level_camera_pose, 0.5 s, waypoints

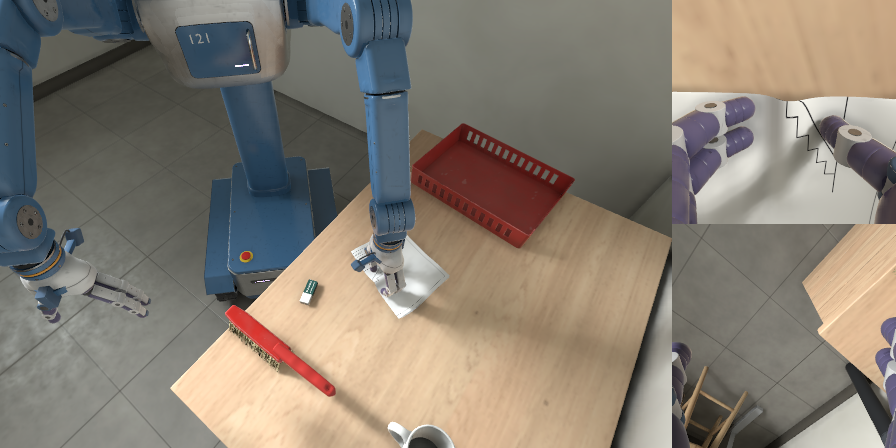R -418 600 276, 1 100 -2, 99 0 13, 126, tips 0 -75 146, 12 74 147, -12 74 147. L 92 782 436, 0 100 -1, -48 1 88, 45, tips 0 34 145, 12 -28 147, -12 -29 146. Camera 799, -1 80 61, 100 2 0
R396650319501600498599500513126t500500500i500500500m500500500 L523695359500600499452501588045t500500500i500500500m500500500

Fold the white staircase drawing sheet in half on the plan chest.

R396650319500600498599500513126 L523697359500600499452501588037t500501500i500509500m500508500
